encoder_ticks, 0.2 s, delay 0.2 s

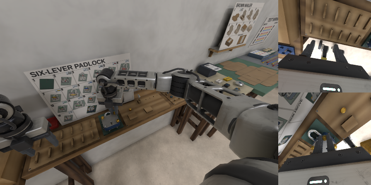R joints 73 19 -81 78 -107 89 -93, 497 -69 57, 0 0 -100, -50 -87 0, 14. L joints 100 49 -114 110 -89 73 -117, 412 207 92, 0 0 -100, 6 -100 0, 61. Torso joints 405. Base. Camera 117 -36 488, 70 -32 -64, -42 -91 0
2874,2265,1124,2931,833,3065,993,14,3187,2606,751,3305,1032,2874,721,61,405,0,0,2048

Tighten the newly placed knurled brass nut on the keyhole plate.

2845,2259,1170,2930,799,3093,1609,7,3187,2606,751,3305,1032,2874,721,61,405,0,0,2048
